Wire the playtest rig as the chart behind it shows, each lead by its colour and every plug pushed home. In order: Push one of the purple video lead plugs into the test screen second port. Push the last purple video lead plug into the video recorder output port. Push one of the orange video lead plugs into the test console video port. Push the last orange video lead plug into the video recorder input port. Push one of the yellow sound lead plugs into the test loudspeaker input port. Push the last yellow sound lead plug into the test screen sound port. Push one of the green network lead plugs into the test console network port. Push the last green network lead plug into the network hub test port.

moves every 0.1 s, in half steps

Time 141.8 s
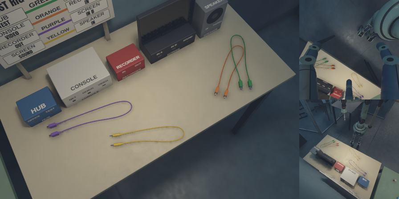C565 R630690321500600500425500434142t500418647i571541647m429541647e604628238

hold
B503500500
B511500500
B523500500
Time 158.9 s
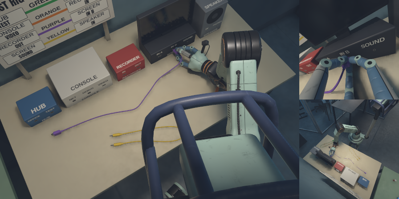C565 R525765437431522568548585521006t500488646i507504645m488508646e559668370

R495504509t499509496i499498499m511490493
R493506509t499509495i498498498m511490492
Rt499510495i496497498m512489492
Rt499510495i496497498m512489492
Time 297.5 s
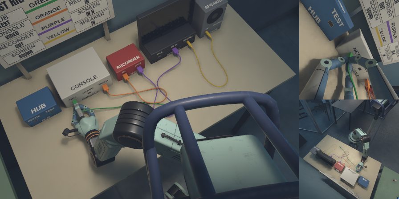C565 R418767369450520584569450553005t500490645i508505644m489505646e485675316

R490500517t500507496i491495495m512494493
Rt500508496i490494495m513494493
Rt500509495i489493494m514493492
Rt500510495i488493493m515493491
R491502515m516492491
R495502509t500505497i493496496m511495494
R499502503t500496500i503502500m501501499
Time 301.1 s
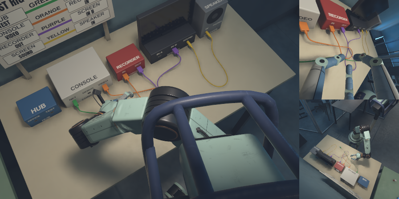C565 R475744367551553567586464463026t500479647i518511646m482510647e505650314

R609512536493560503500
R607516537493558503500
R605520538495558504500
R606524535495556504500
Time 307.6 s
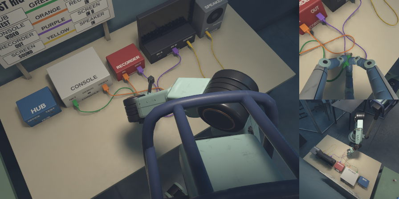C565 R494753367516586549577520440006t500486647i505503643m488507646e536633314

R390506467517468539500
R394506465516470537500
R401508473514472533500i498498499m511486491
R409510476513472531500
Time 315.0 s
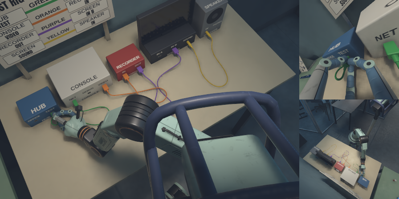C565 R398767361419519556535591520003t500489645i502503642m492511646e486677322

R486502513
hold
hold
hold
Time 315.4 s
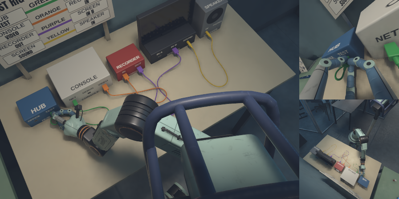C565 R397767362419519556535591520003t500489645i502503642m492511646e486677322

R493500505i482488485m526481478
R497498503t500515491i489492491m519485485
R500498500t500502498i503500500m504493495
R504498498t500492501i514506504m493500500
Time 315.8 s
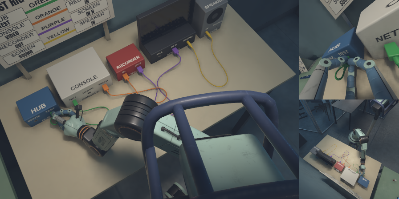C565 R397767362419519556535591520004t500488645i502503642m492511646e486676322

R507498495t500491501i516508505m492501500
R511496489t500492502i514507505m492500501
R515494485502500499500t500497501i506504502m493498501
R520492485i502501500m495497500
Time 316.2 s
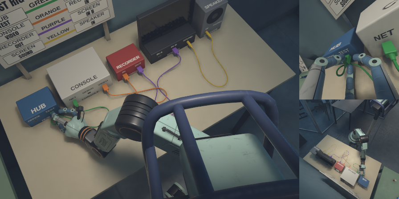C565 R399766360419519556535591520024t500479647i517510647m484512647e486675321

R525490483497500497500m498498500
R531486480492500497500m501500500
R535480476489500494500m502500500
R538476471488500492500t500494500i505503501m497503500
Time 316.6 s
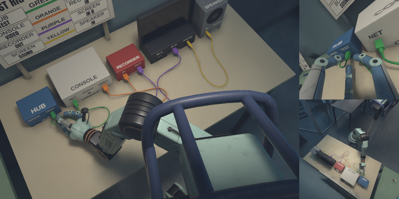C565 R405763356420523555537591517025t500479647i518510646m481510647e490668319

R538468466488500492500t500482500i515509501m485509500
R540462461488500492500t500477500i520512500m480512500
R541450454489500494500
R545440448489500494500
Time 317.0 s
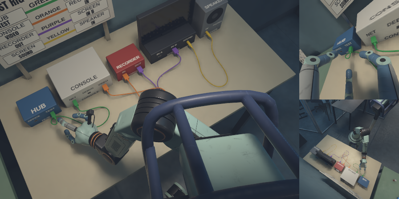C565 R414756348421532552542590509061t500460647i532519647m467519647e500655314

R545438444488500492500
R544444446490500491500i502501500
R536452456491500495500
R527462467494500496500
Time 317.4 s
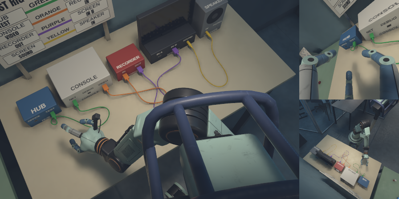C565 R424743336423540549547588501073t500455647i539523647m461522647e515642308

R518472477496500495500
R513482486497500497500
R506490493
hold
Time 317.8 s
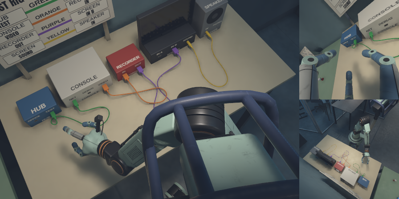C565 R428738332424543548548588499073t500455647i539523647m461522647e521638306

hold
hold
hold
hold
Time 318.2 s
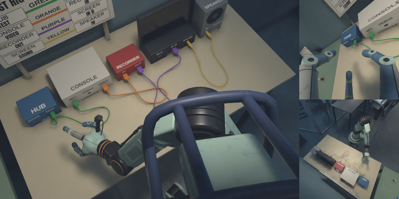C565 R427738332424543548548587499073t500455647i539523647m461522647e521638306

hold
hold
hold
hold
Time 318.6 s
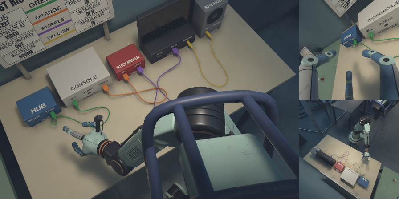C565 R427738332424543548548587499073t500455647i539523647m461522647e521638306

done
